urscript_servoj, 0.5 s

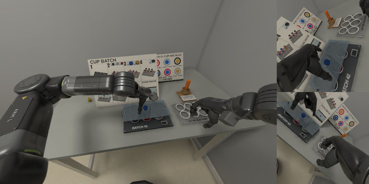R joints 120 57 -101 128 -100 59 -139, 440 -142 110, 0 0 -100, 82 57 0, 47, tips 15 16 125, 24 77 126, 7 77 126, -10 40 66, -22 39 60. L joints 104 46 -88 123 62 -74 66, 480 104 87, 1 -3 -100, -96 28 -2, 71, tips 15 12 123, 16 -105 124, 6 -43 78, -10 -41 66, -21 -39 60. Torso joints 190. Base. Camera 156 26 462, 72 25 -65, 29 -96 -5
servoj([2.0978, 1.0025, -1.7672, 2.2300, -1.7511, 1.0280, -2.4188]) # right
rq_move(131) # right
set_thumb([0.015, 0.016, 0.125]) # right
set_index([0.024, 0.077, 0.126]) # right
set_middle([0.007, 0.077, 0.126]) # right
set_ring([-0.010, 0.040, 0.066]) # right
set_little([-0.022, 0.039, 0.060]) # right
servoj([1.8156, 0.7998, -1.5406, 2.1471, 1.0908, -1.2882, 1.1509]) # left
rq_move(67) # left
set_thumb([0.015, 0.012, 0.123]) # left
set_index([0.016, -0.105, 0.124]) # left
set_middle([0.006, -0.043, 0.078]) # left
set_ring([-0.010, -0.041, 0.066]) # left
set_little([-0.021, -0.039, 0.060]) # left
set_torso([0.190])
set_base([0.000, 0.000, 0.0000])

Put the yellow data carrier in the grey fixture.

rq_move(132) # right
set_little([-0.021, 0.040, 0.059]) # right
servoj([1.8198, 0.8250, -1.5377, 2.1721, 1.0865, -1.3153, 1.1868]) # left
rq_move(92) # left
set_thumb([0.015, 0.003, 0.125]) # left
set_index([0.015, -0.096, 0.126]) # left
set_middle([0.006, -0.043, 0.075]) # left
set_base([0.000, 0.000, 0.0002])
